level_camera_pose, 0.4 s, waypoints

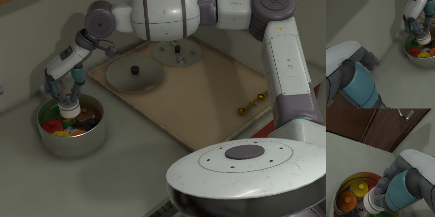R -264 891 1052, 0 100 0, -95 0 -32, 1, tips 21 47 153, 29 63 153, 5 74 155. L -421 784 823, 0 100 0, 25 0 -97, 119, tips 21 14 152, 30 -130 154, 6 -130 154. Base. Camera 1047, 0 66 75, 100 0 0
R434723513500600500405500468001t500500500i500500500m500500500 L395696456500600500525500403119t500500500i500500500m500500500 B500500500

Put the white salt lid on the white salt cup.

R434731513500600500405500468000t498511496i500497498m501491496
